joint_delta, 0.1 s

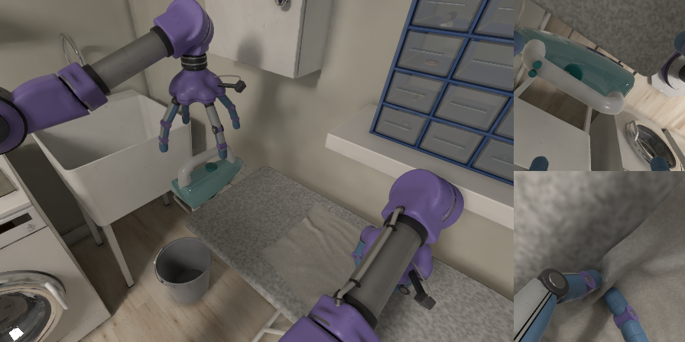R joints 42 30 59 69 -129 -42, 663 -559 898, 2 0 -100, 29 96 0, 10, tips 0 -10 179, 143 0 160, 0 20 179, -146 0 157. L joints 74 -23 34 48 -141 140, 737 -30 1090, 0 0 -100, -43 -90 0, 195, tips 0 110 179, 110 0 179, 0 -110 179, -110 0 179. Camera 244 -458 1463, 70 36 -61, 48 -88 3

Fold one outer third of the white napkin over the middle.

R501498494494506495495t500505500i503500497m500500500r500500500 L501500497499502499500
